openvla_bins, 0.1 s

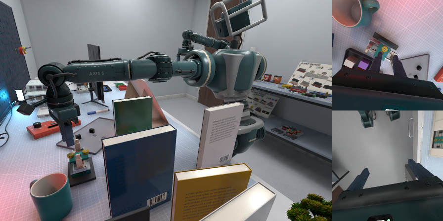R 139 -331 1211, -5 93 38, -86 15 -48, 110. L -316 94 527, -5 93 37, -73 -29 62, 30. Base. Camera 432, 5 -93 -38

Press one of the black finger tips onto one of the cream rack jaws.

128 128 128 128 128 128 255 120 117 141 128 128 128 68 128 128 128
